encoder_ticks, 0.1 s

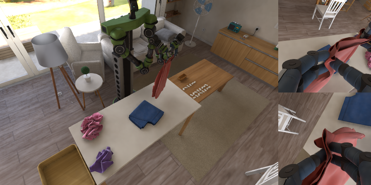R joints -51 36 139 -40 -108 159, 455 -3 1299, 53 -16 -83, -79 -46 -41, 0, tips 0 -2 144, 12 15 145, -12 14 146. L joints 27 23 138 111 -109 108, 453 143 1291, 53 -66 -53, -61 -73 30, 0, tips 0 16 143, 12 -1 145, -12 1 145. Torso joints 656. Base. Camera 1020 -1048 2140, -42 51 -75, 73 68 5
1463,2453,3633,1596,817,3854,0,0,-2,144,12,15,145,-12,14,146,2352,2309,3618,3313,811,3272,0,0,16,143,12,-1,145,-12,1,145,656,0,0,2048

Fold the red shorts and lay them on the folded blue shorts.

1463,2453,3634,1596,817,3853,0,0,25,124,12,-9,134,-12,-10,134,2353,2310,3617,3314,811,3273,0,0,-13,127,12,21,132,-12,25,130,656,0,0,2048
